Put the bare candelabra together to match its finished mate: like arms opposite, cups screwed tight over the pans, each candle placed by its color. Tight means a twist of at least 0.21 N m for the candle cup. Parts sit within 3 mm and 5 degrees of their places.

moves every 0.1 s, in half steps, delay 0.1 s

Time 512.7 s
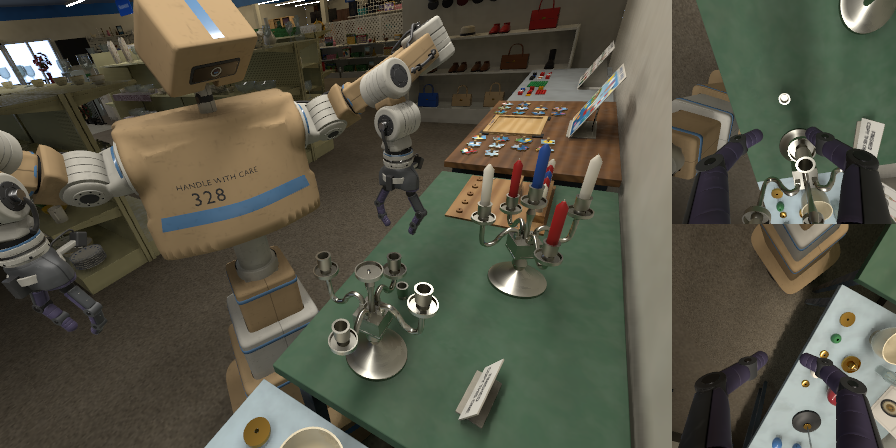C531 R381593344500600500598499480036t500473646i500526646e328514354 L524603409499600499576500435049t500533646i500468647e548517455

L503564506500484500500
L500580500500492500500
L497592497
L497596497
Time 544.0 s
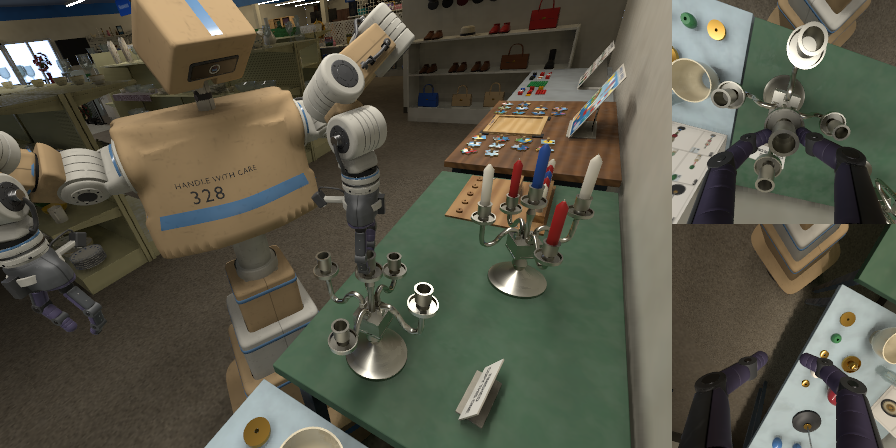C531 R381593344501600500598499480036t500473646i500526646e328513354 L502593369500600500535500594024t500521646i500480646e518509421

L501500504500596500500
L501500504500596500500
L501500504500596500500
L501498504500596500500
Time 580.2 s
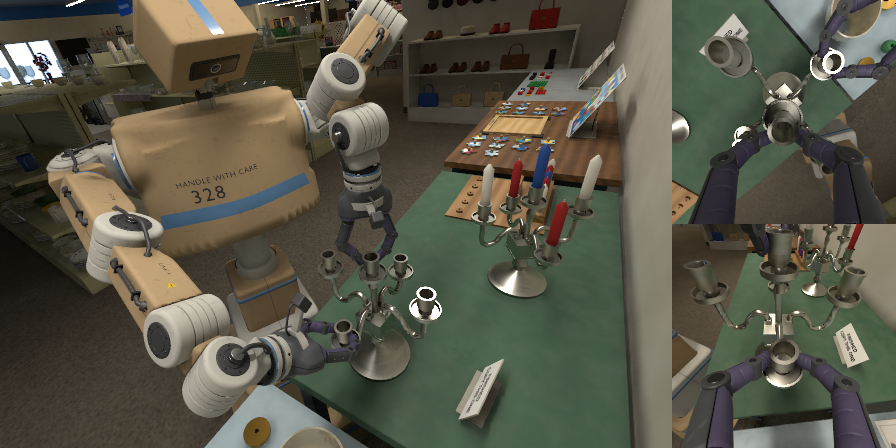C531 R488613345555555563575500434024t500479646i500519646e409562353 L503592370500600501402500479016t500516644i500484645e515505423

L499498501500500500500
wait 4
Lt500480492i500530484
L497496497t500481492i500529485
Lt500485494i500524488
Lt500489496i500519492
Lt500493498i500511496
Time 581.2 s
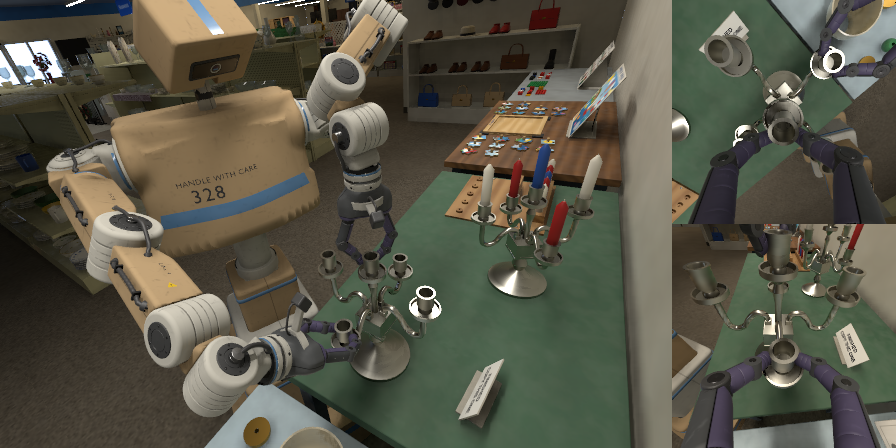C531 R488613345555555563575500434024t500479646i500519646e409562353 L503592370500600501402500478017t500517645i500484645e516505423

Lt500499500i500501500
Lt500501500i500498500
Lt500501500
Lt500501499
hold
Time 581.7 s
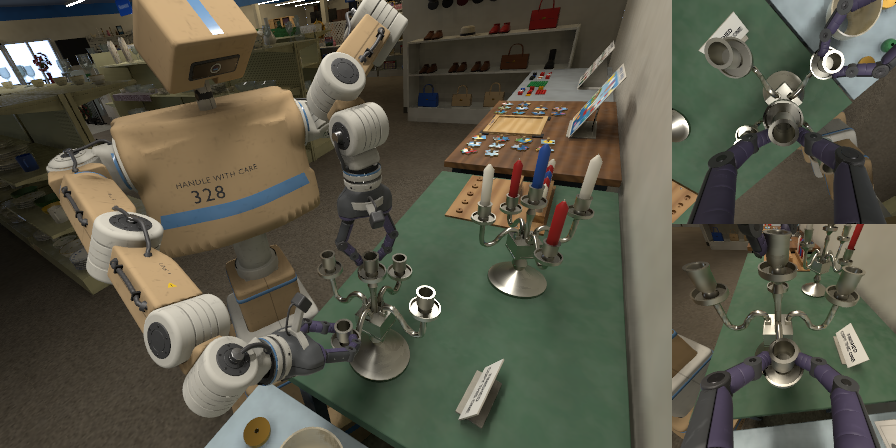C531 R488613345555555563575500434024t500479646i500519646e409562353 L503592370500600501402500479022t500520646i500481646e516505423

Lt500501499i500500499
hold
Lt500506500i500494500
Lt500507501i500492501
hold
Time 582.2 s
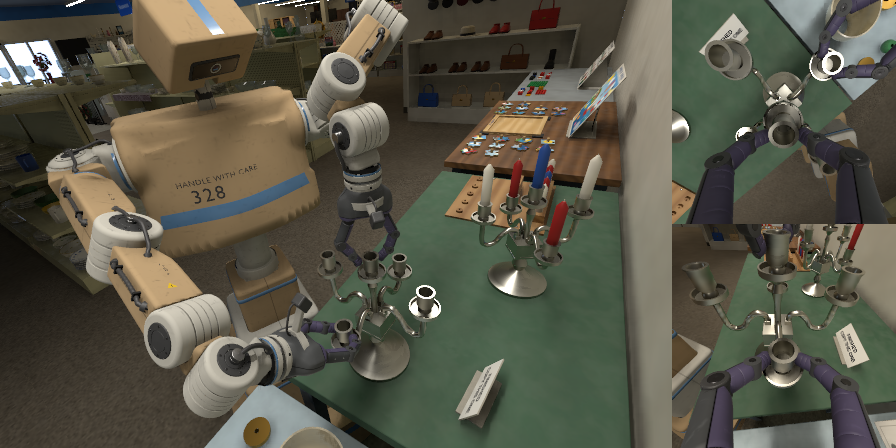C531 R488613345555555563576500434024t500478646i500519646e409562353 L503592370500600501402500479030t500524645i500477646e516505423

Li500496501
Li500499500
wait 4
L496500501
L494502500
hold
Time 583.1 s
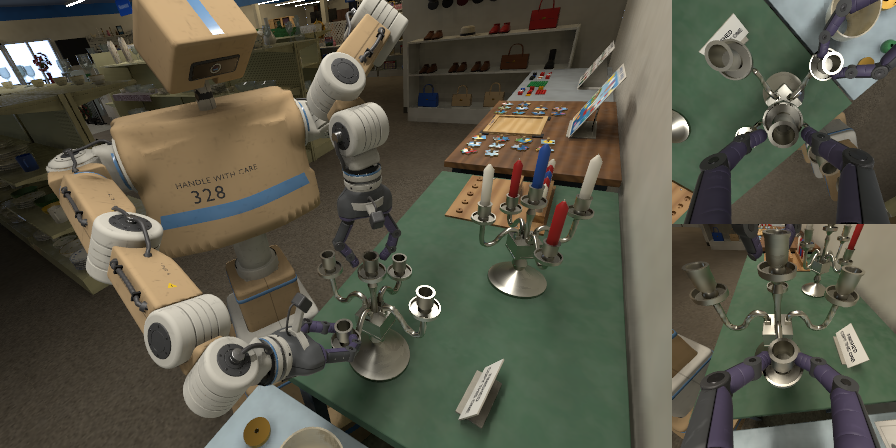C531 R488613345555555563576500434024t500478646i500519646e409562353 L503592370500600501402500479039t500528646i500472646e516505423

L499498501497500500500
hold
hold
L499498499
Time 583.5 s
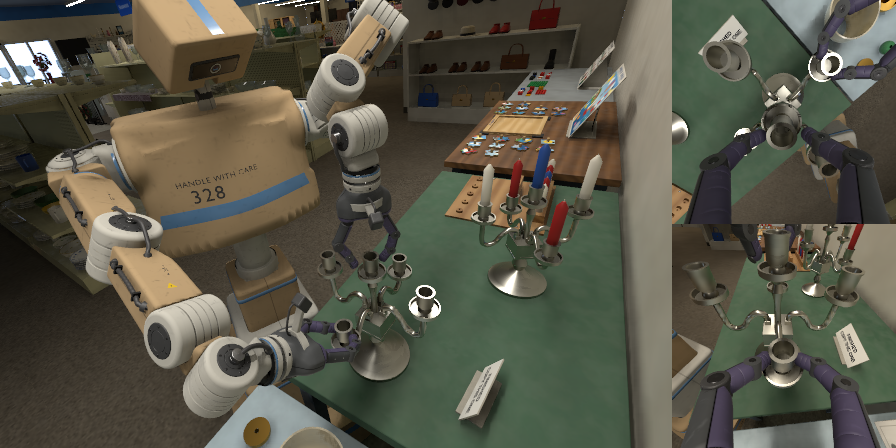C531 R488613345555555563576500434024t500478646i500519646e409562353 L503593369500600500402500479039t500528646i500472646e516505423

L499498493t500498500i500502500
L499498493t500497499i500505499
L500498494t500499500i500501500
Lt500496499i500506499
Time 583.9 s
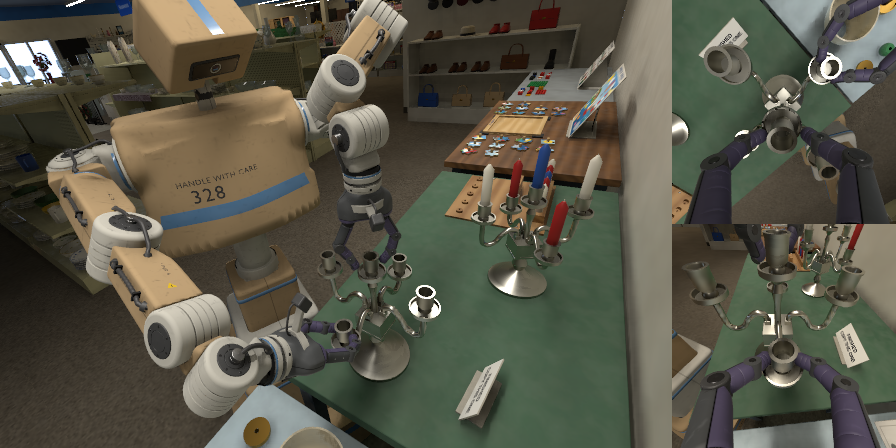C531 R488613345555555563576500434024t500478646i500519646e409562353 L503593368500600500402500479036t500527646i500474646e515505422

L500498500t500500501i500499501
hold
hold
hold
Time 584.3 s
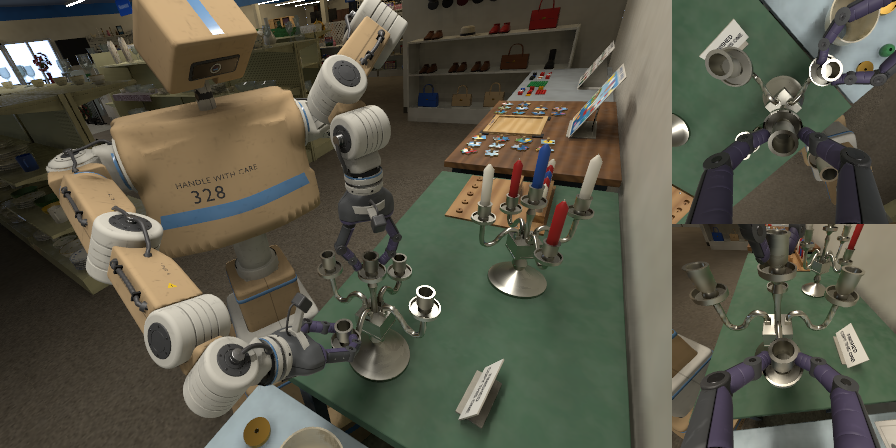C531 R488613345555555563576500434024t500478646i500519646e409562353 L503593367500600500402500479035t500526646i500475647e515505422

L498498504t500498499i500503499
L497498505t500494498i500508498
Lt500497499i500504499
Lt500495499i500507498
Lt500502501i500498501
hold
Lt500501500i500501500
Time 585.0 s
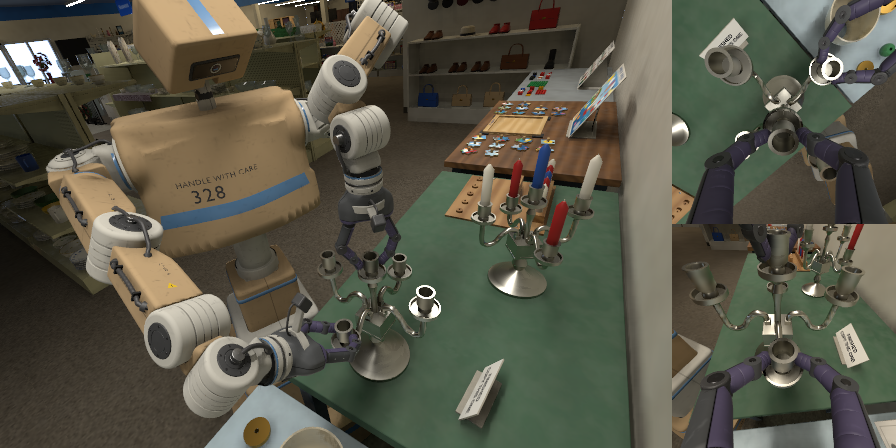C531 R488613345555555563576500434024t500478646i500519646e409562353 L503593368500600500402500479030t500523646i500477646e515505422

Lt500495499i500508498
Lt500490497i500515495
Lt500490497i500516495
Lt500491497i500516495
Lt500491497
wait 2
Lt500483493i500527488
Lt500472487i500541477
Lt500469484i500544472
L497496503500502500500i500545472
L499496501500506500500
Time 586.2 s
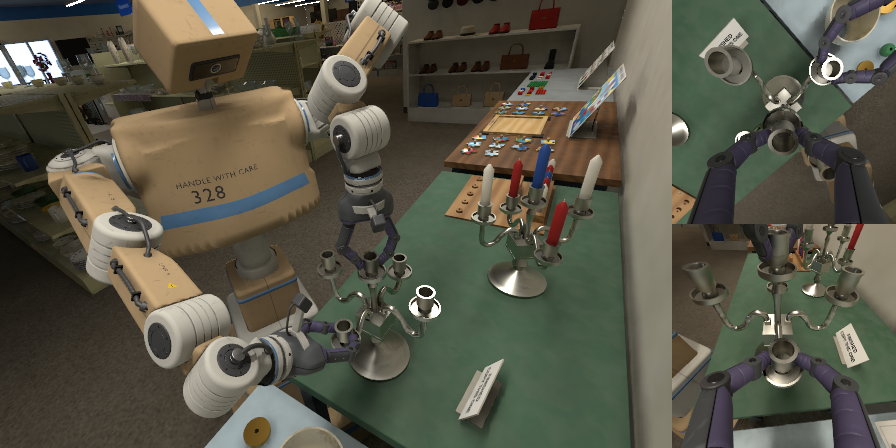C531 R488613345555555563576500434024t500478646i500519646e409562353 L503593368500600500402500479022t500519645i500480646e515505422

L499496501500508500500
L499496501500510500500
L499496501500510500500
L499496501500508500500
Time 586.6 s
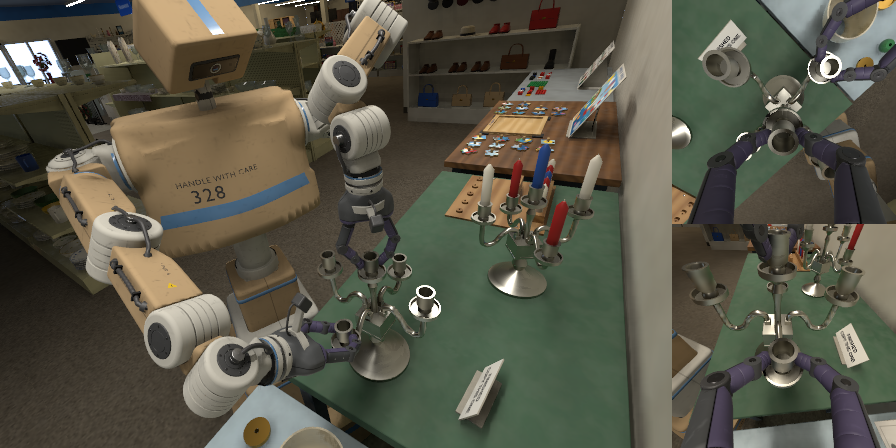C531 R488613345555555563576500434024t500478646i500519646e409562353 L503593368500600500401500483022t500519645i500480646e515505422

L497496503500506500500
L497496503500506500500
L499496501500506500500
L499496501500506500500
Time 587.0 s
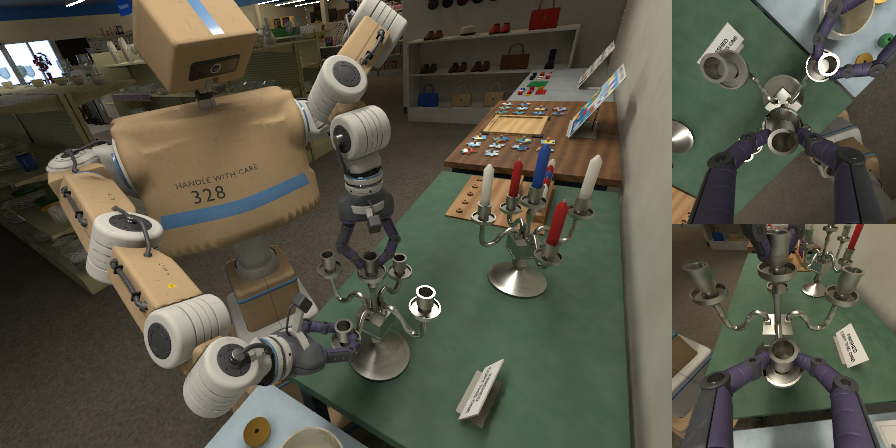C531 R488613345555555563576500434024t500478646i500519646e409562353 L503593368499600500401499487022t500519645i500480646e515505422

hold
L499496501499506499500
R494496505 L499498501500500500500
hold
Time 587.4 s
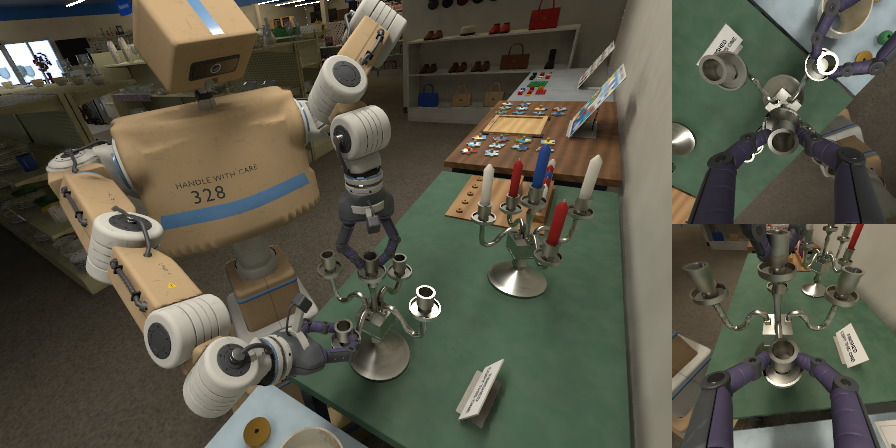C531 R488613345555555563576500434024t500478646i500519646e409562353 L503593368500600500401500489022t500519645i500480646e515505422

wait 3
Rt500508498i500490497 Lt500473486i500540477
Rt500507498i500492497 Lt500476489i500536481
Rt500504499i500495498 Lt500485494i500523491
Rt500501500i500499500 Lt500497499i500504499
Rt500499500i500502500 Lt500500499i500501500
Rt500499499 Lt500499500i500501500
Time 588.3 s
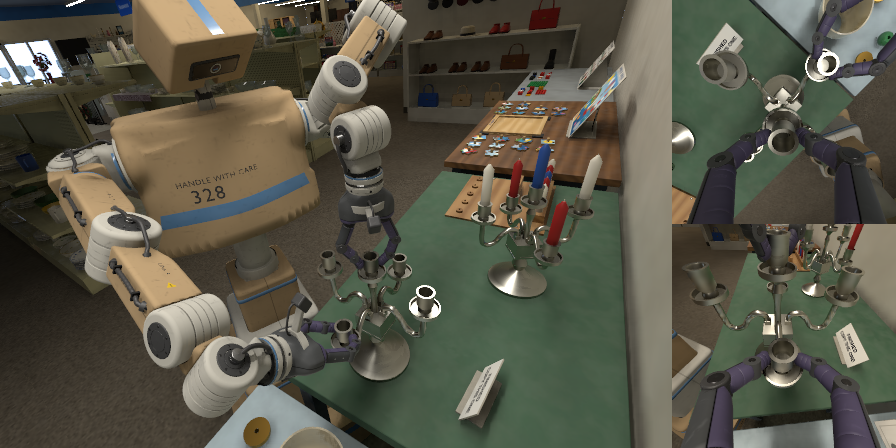C531 R488613345555555563575500434025t500477646i500519646e409562353 L503593368499600500401499488024t500520645i500479646e515505422

Rt500499499
Lt500502501i500501500
Lt500499500i500506499
Lt500495499i500511497
Rt500496500i500506500 Lt500496499i500506498
Rt500495500 Lt500499500i500500499
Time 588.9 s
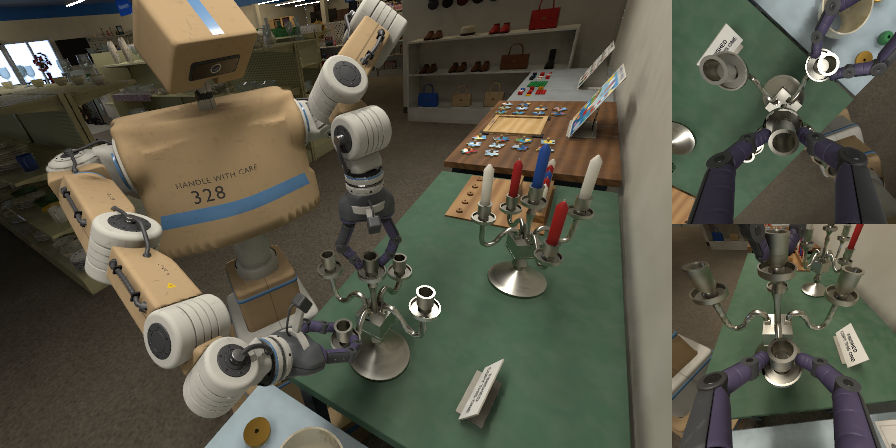C531 R488613345555555563576500434029t500475645i500521646e409562353 L503593368499600500401499488026t500522646i500479647e515505422

Lt500502500i500497500
Lt500503500i500497500
hold
Rt500502500 Lt500501500
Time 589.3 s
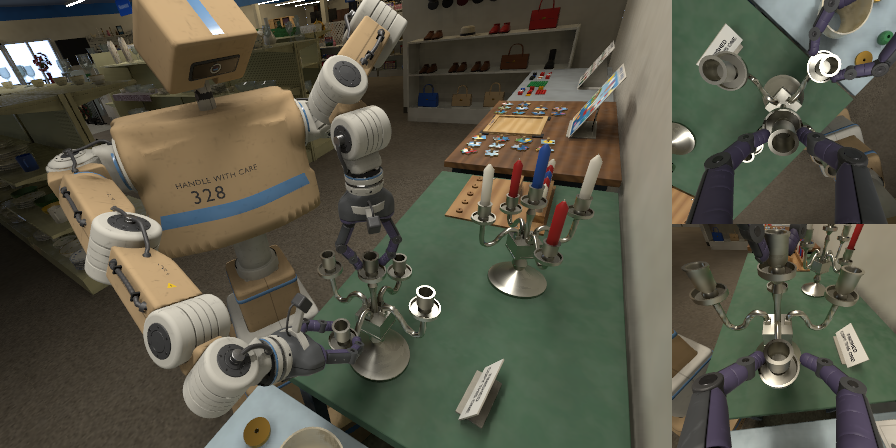C531 R488613345555555563576500434039t500470646i500527646e409562353 L503593368499600500401499488031t500524646i500476646e515505422

Rt500497500i500505500 Lt500505500i500495500
hold
hold
Lt500502500
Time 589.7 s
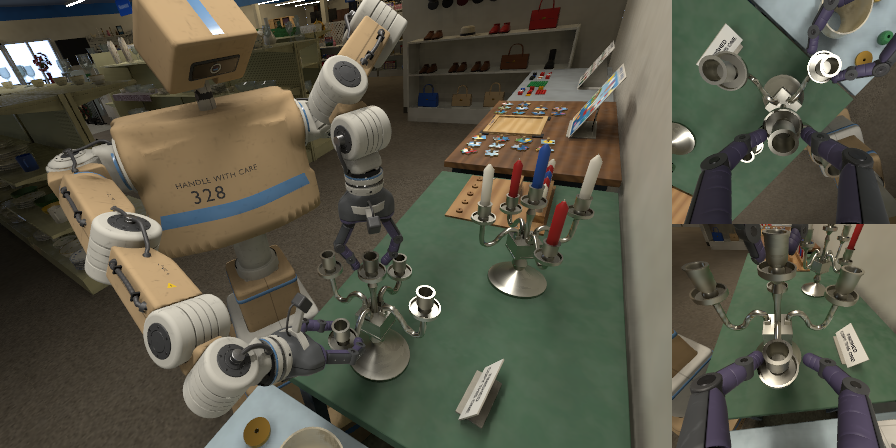C531 R488613345555555563576500434045t500468646i500530647e409562353 L503593368499600500401499488039t500528646i500472646e515505422

Ri500501500
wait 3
Ri500501500 L497494503
R490494504t500497500i500503500 L497490503
R484490501 L497482503
R479484497i500503500 L497472503
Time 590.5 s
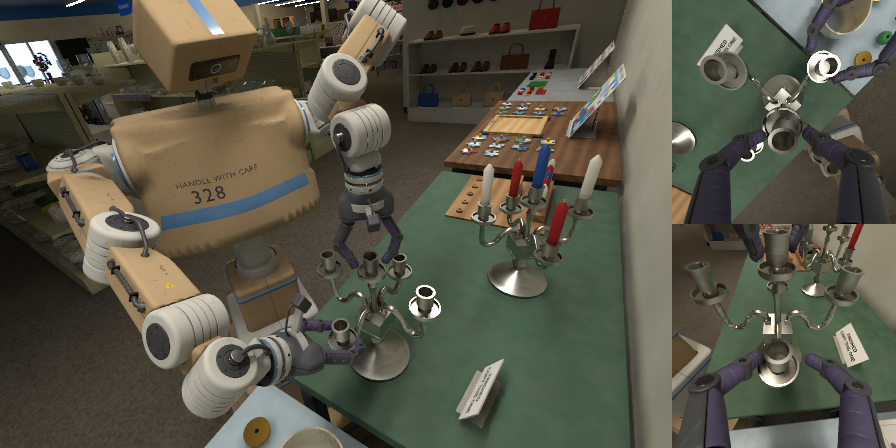C531 R487613344555555563575500434050t500466646i500533646e408562353 L503592368499600500401499488042t500529646i500471646e515505423

R475474490 L497460503
R470464484 L498452504500496500500
R466456477 L504456510500490500500
R465456473 L510466518500480500500t500499500i500501500
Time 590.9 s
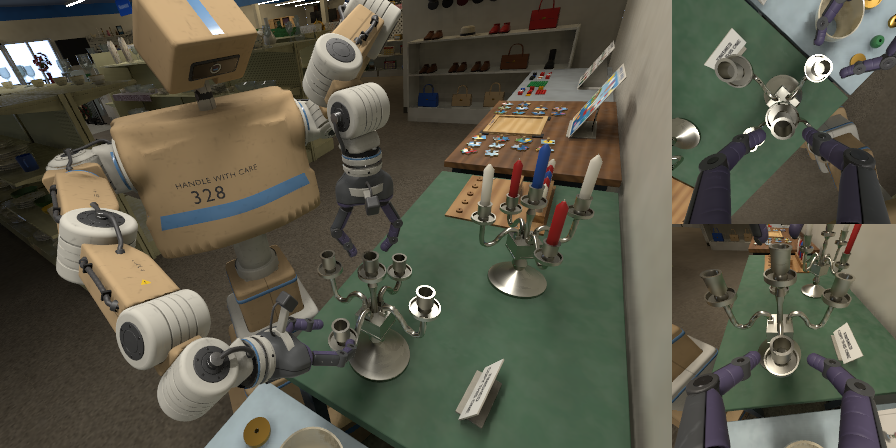C531 R483608341555555563575500434053t500465645i500535646e404557349 L503584368499600500401499487042t500529646i500471646e513501425

R460460477499500501500 L514478525500472500500
R454462482497502503500i500499500 L517484528500466500500
R438472494494504508500t500504500i500493499 L517486531500466500500
R423480501491504511500t500500501i500499500 L517486533501464499500t500499500i500501500
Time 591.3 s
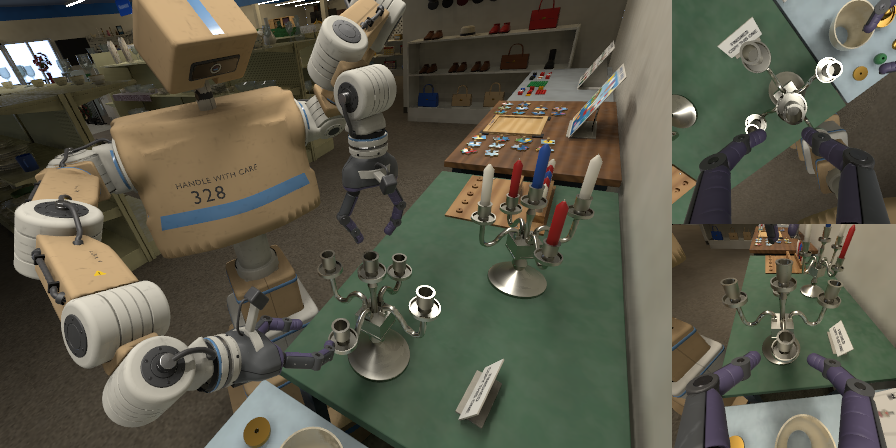C531 R475600335555556562575500433053t500465645i500535646e397550344 L507580373499600499406499466040t500529646i500472646e516499429

R414484509488506513500t500504500i500495499 L515486532501464499500
R412486512488506513500t500501500i500499500 L515486532500464500500i500501500
R413488514488506513500t500501500i500501501 L517486531500464500500
R413488514486506515500t500501500i500500501 L520486531501464501500i500501500
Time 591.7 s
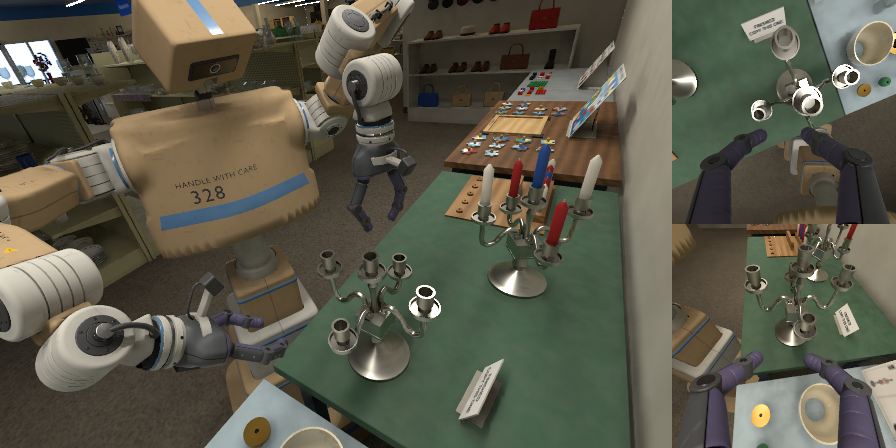C531 R458598336553566554571500430046t500468646i500530646e376539337 L510577379499600499418499443038t500528646i500473646e521498435

R414488512486506515500t500500501i500501500 L517488531501464501500
R416490511488506516500t500501500i500498500e432464508 L517490531501464499500
R414490512488506516500i500499500e436464512 L518492532501464499500
R413490511488506516500t500502500i500499500e438468515 L521494535500464500500
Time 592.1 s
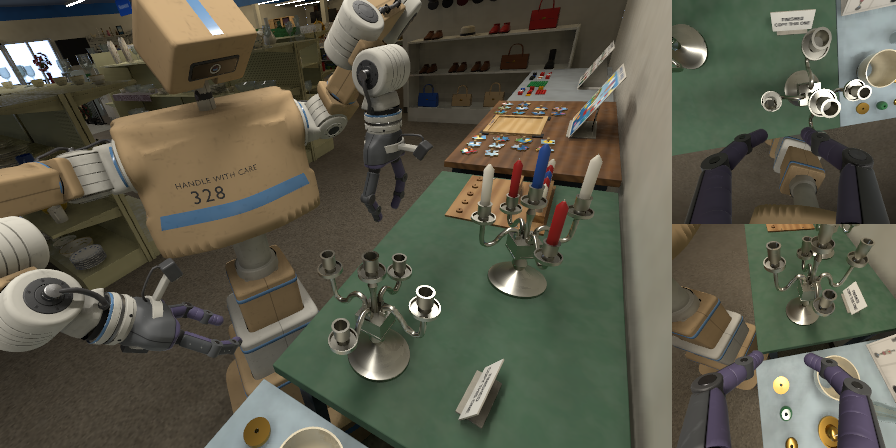C531 R440596338548576544567500426046t500468646i500531646e358533336 L514575385500600500435499424038t500528646i500473646e525498440

R416490511486504518500t500501500e445470517 L521496535500466500500
R416490511485502519500i500498500e454470520 L522498534500464500500
R417490512483502523500i500499500e462468521 L522498534501464499500
R416494514482500524500t500501500e469466522 L521498535501464499500e513498526
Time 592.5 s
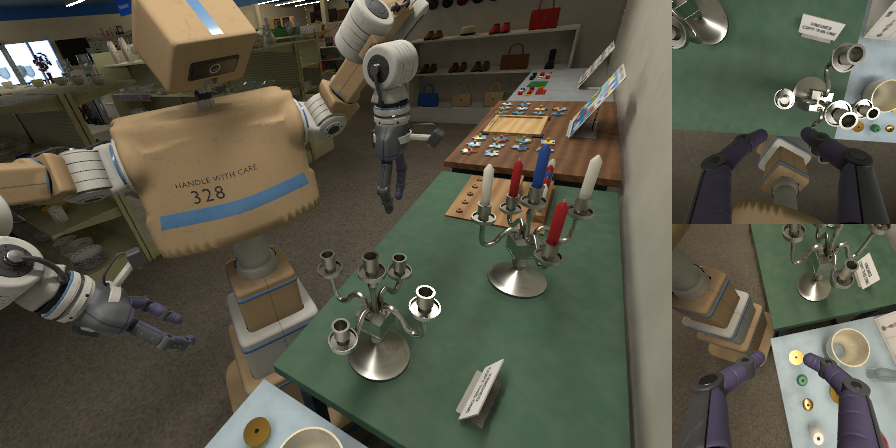C531 R422595340540585533565499424044t500470646i500530647e344526340 L519575391499600499457499410038t500528646i500473646e530499446

R417494515480500526500i500499500 L522498537500464500500e511498528
R417492515480500526500 L522498537500464500500
R416492514480500529500t500504499i500494499 L522498537500464500500
R418494514480500529500t500501500i500499500 L522498534500466500500
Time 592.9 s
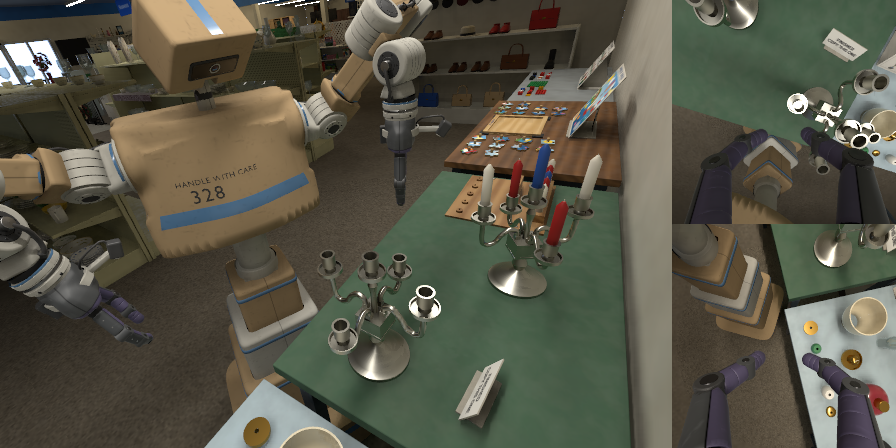C531 R405594342525595520565499424042t500470646i500529646e335520346 L524575399500600499482499402038t500528646i500473646e534499453

R417494515481500527500t500504499i500495499 L521498532500464500500
R420494513480500526500t500501500i500499500 L521498532501466499500e507500523
R429494510483502523500t500500501i500501500e489474523 L517498531501470499500e503498521
R443494508488502519500t500499501i500502501e496470522 L513496523500476500500
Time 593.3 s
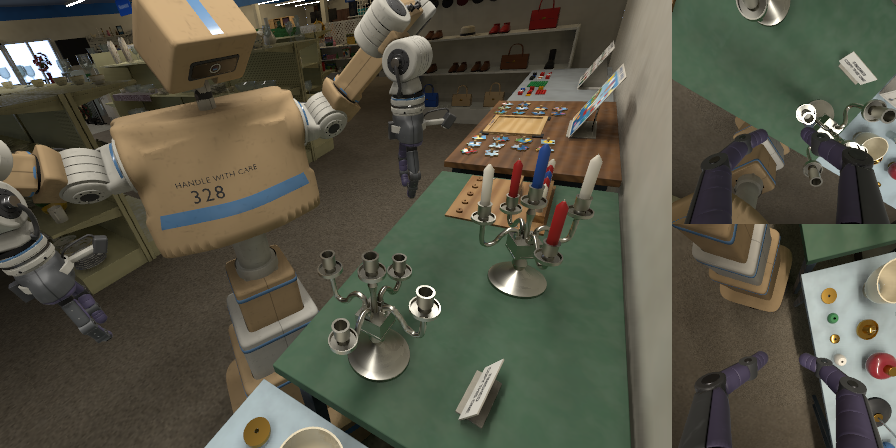C531 R387594344508599506565499424035t500474645i500525646e329517350 L528575405500600499507499400038t500528646i500473646e537500459

R463496506491500514500e501478516 L509498516500484500500
R480496505494500508500 L507498510500490500500
R490498504
hold
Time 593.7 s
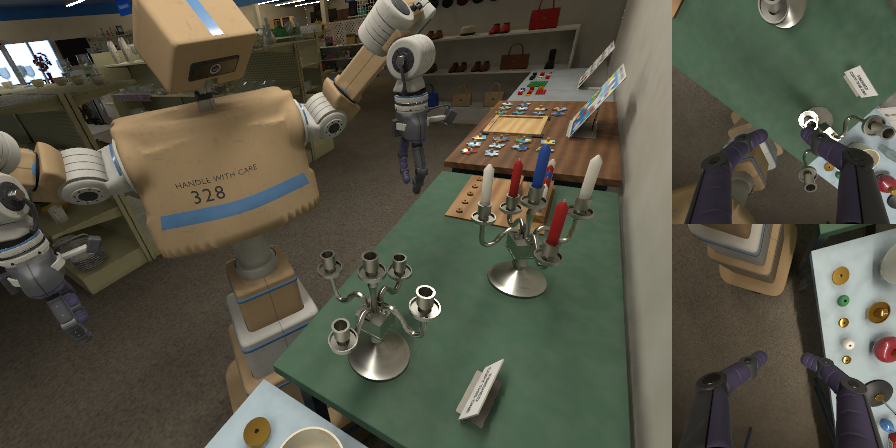C531 R380593344500600500564500423038t500472646i500527647e328513354 L530575408500600499518499402038t500528646i500473646e538501463

hold
hold
B499502500
B497506500
B494513500
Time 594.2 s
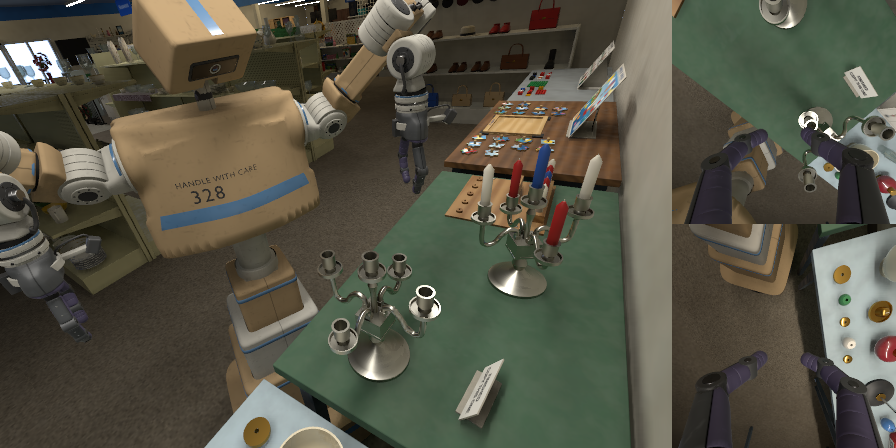C531 R380594345500600500564500423038t500472646i500527647e328513355 L530575408500600499518499402038t500528646i500473646e538501463

L503498506500500500500 B490521500
B486529499
B483535499
B481542499
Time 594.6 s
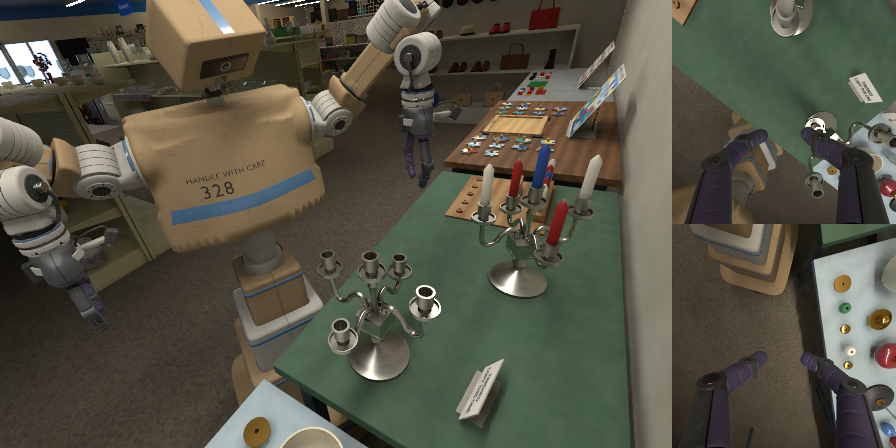C531 R387593354500600500564500423038t500472646i500527647e336513365 L537575416500600500517500402038t500528646i500473646e546501474

B479546499
B476551499
B474555499
B473556499
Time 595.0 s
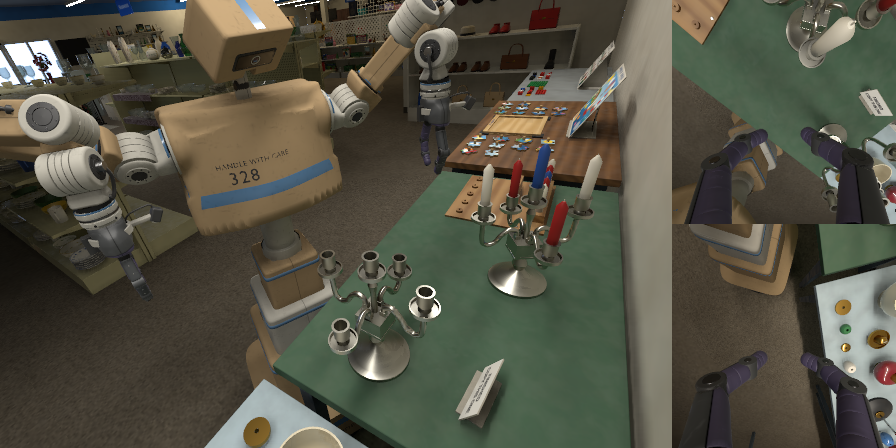C531 R398594368500600500564500423038t500472646i500527647e346513378 L548575431500600500517500402038t500528646i500473646e556501486

B472558499
B472560499
B473558499
B473556499
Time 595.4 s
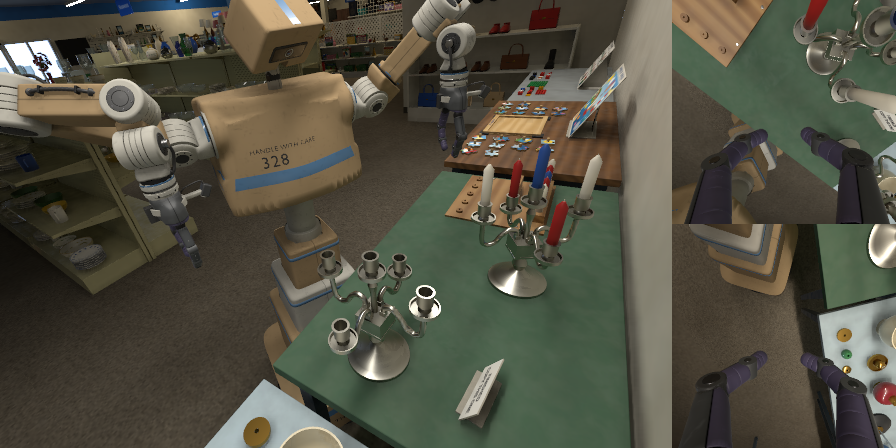C531 R414593390500600500564500423038t500472646i500527647e361513400 L564575452500600499517499401038t500528646i500473646e573501506

B474555499
B477549500
B479545500
B481541499
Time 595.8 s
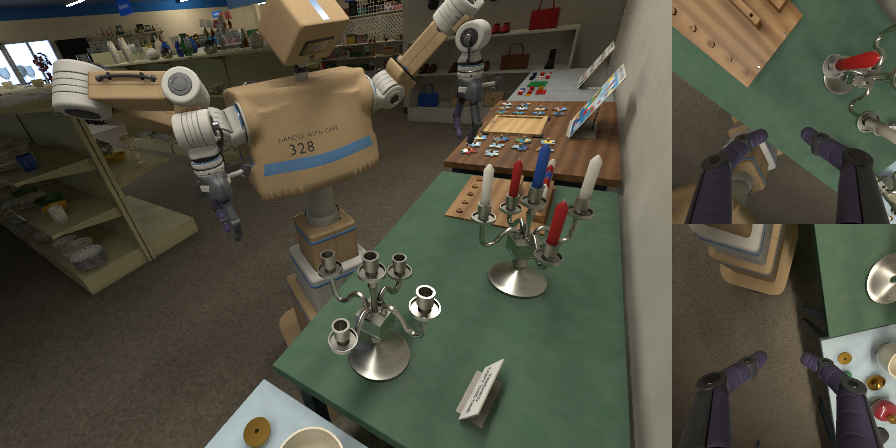C531 R429593409500600500563500423038t500472646i500527647e376513419 L580575471500600499517499401038t500528646i500473646e588501525

B483535499
B486528499
R496498501500500500500 B490521500
B494513500
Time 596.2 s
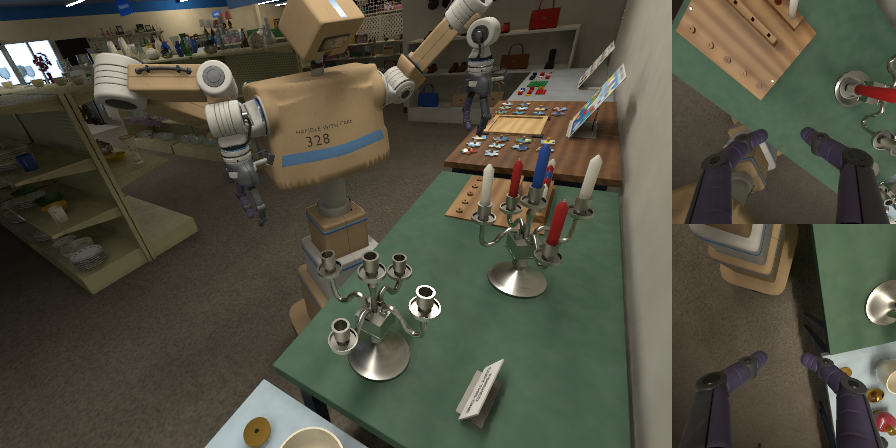C531 R439593422500600500563500423038t500472646i500527647e386513432 L590575484500600499517499401038t500528646i500473646e598501538

B497506500
hold
hold
hold
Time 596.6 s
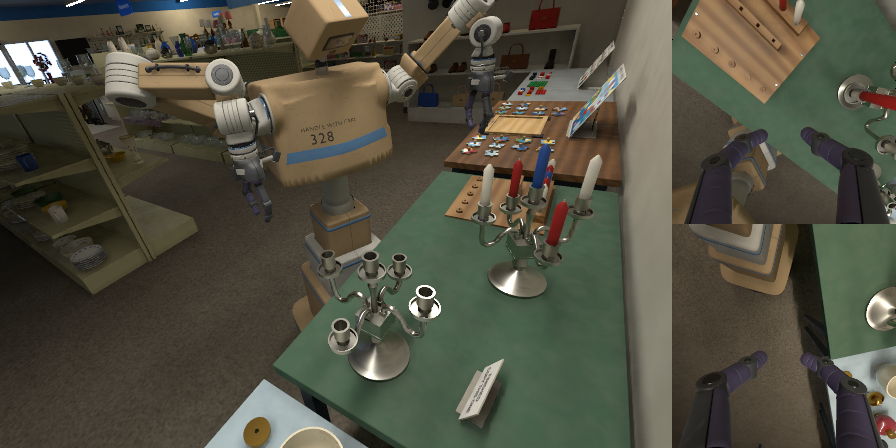C531 R441593425500600500563500422038t500472646i500527647e389513435 L592575486500600499517500401038t500528646i500473646e600501541

hold
L507502505500496500500
L518508505500492500500
L535516509500486500500
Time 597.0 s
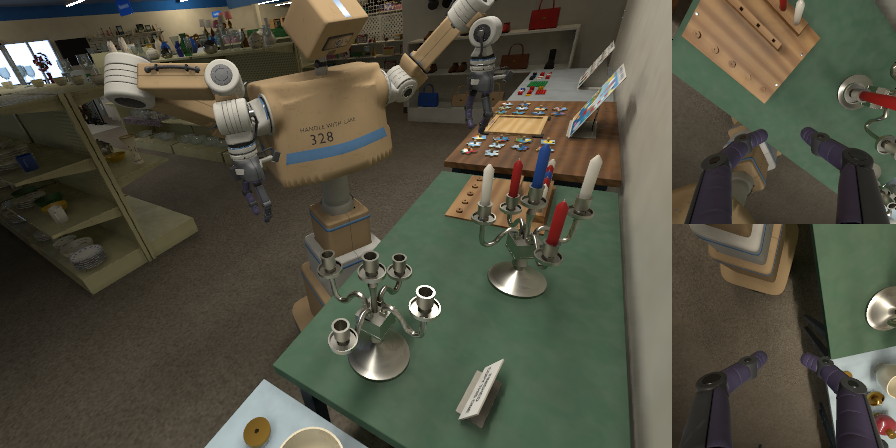C531 R441593425500600500563500423038t500472646i500527647e389513435 L592575487500600499517499402038t500528646i500473646e600501541

L550524511500480500500i500499500
L566532514500474500500
L576538516500472500500t500501500
L577538514499470499500
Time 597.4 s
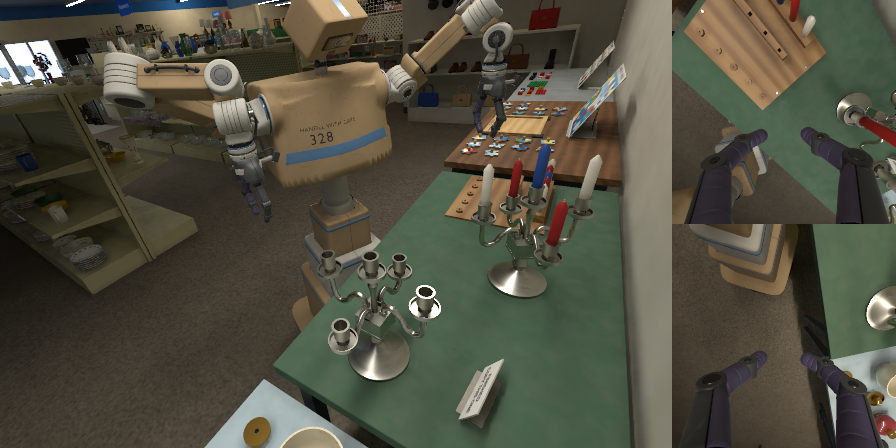C531 R441593425500600500563500422038t500472646i500527647e389513435 L602580488499600500531500405038t500528646i500473646e604505543

L580540514500468497500i500499500
L577538514500468497500
L577538514499470499500e514524495
L577538514499470499500
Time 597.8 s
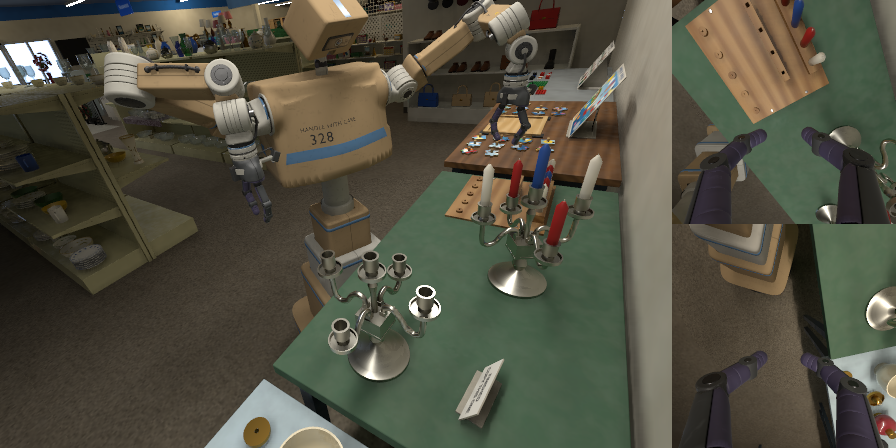C531 R441593425500600500563500422038t500472646i500527647e389513435 L619589491499600500551500414040t500529646i500472646e609512544

L579538513500470497500t500501500i500499500
L576540513500470497500
L574540511500470497500
L572544511499474499500
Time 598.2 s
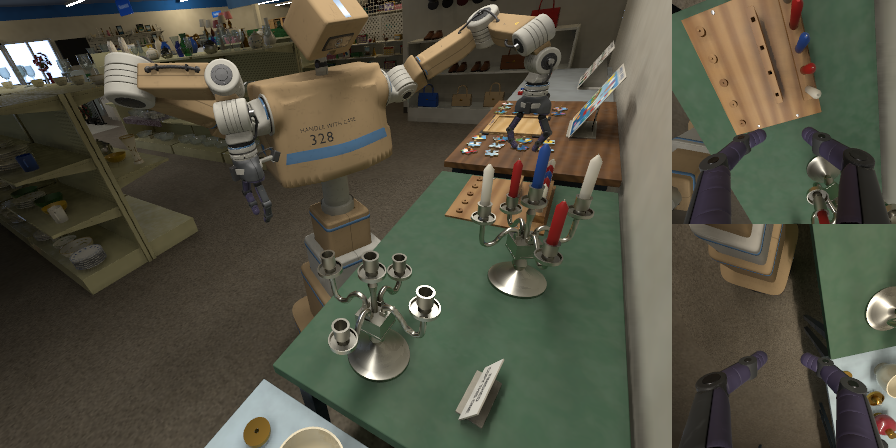C531 R441593425500600500563500422038t500472646i500527647e389513435 L635598493499600500568501427041t500529646i500471646e612518542

L563544508499480499500
L558548505499484499500
L551548500500488497500e511550464
L541542501499490496500e509550468
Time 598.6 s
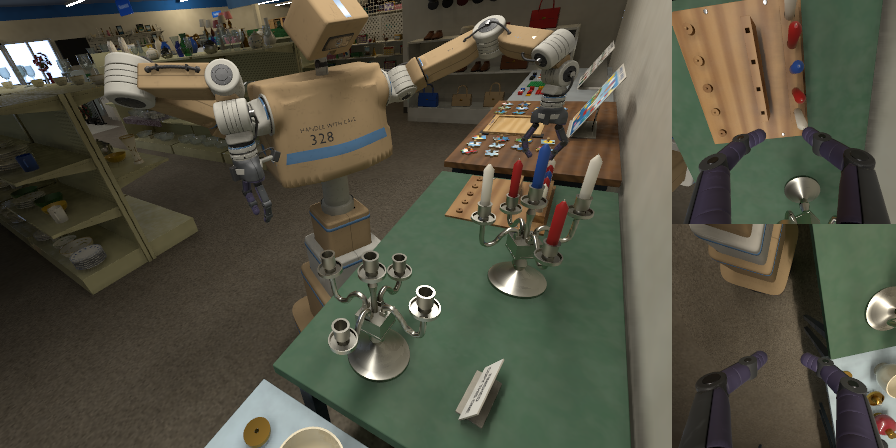C531 R441593425500600500563500422038t500472646i500527647e389513435 L649608495499600500579501439042t500529646i500471646e614525536

L530534503499492499500e504542475
L518522502499496499500e503528479
L510510499499498499500
hold
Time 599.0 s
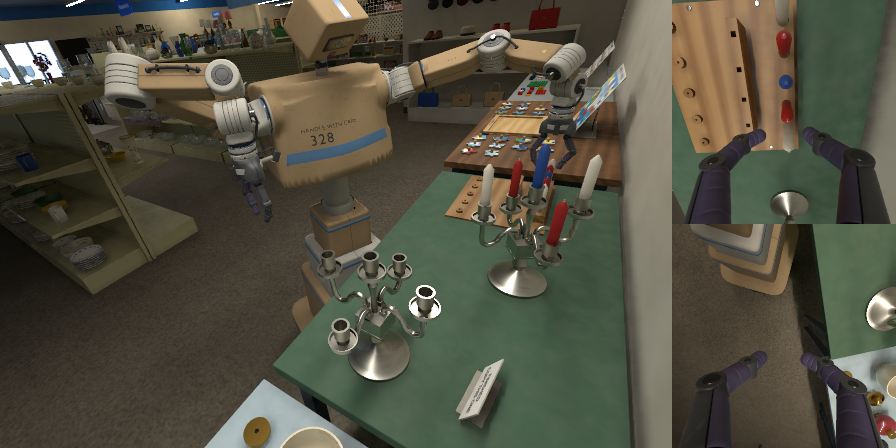C531 R441593425500600500563500423038t500472646i500527647e389513435 L656616495499600500582501443042t500529646i500471646e616533531

hold
hold
hold
hold
Re503508503 L497504503
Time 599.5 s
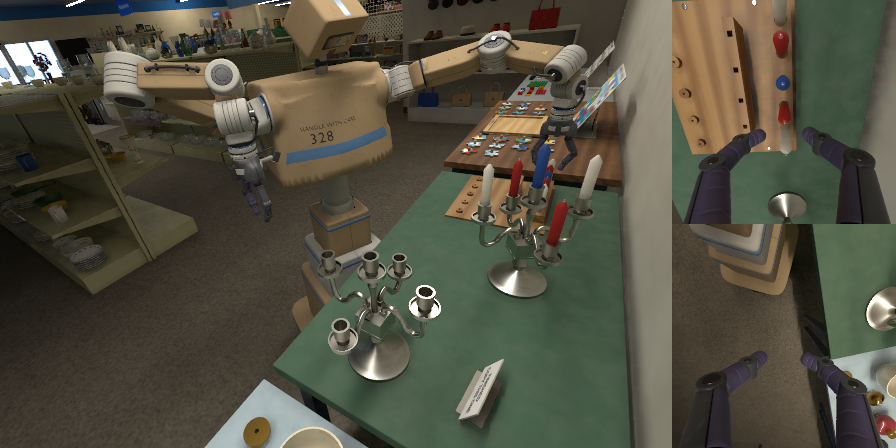C531 R441593425500600500563500422038t500472646i500527647e389512435 L657616495500600499582500443042t500529646i500471646e616534530

L497510503
L497524503
L499532499t500499500i500501500
L499544501
